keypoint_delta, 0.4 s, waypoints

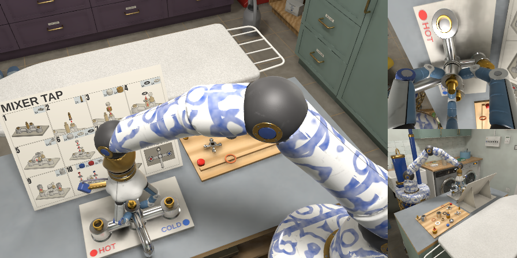R -167 775 458, 0 100 -2, 32 2 95, 31, tips 0 -24 132, 20 11 132, -20 11 132. Base. Camera 853, -2 73 68, 100 3 0

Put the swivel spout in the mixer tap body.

R499504500507500514497500486t500510494i488492493m513492492 B500500500
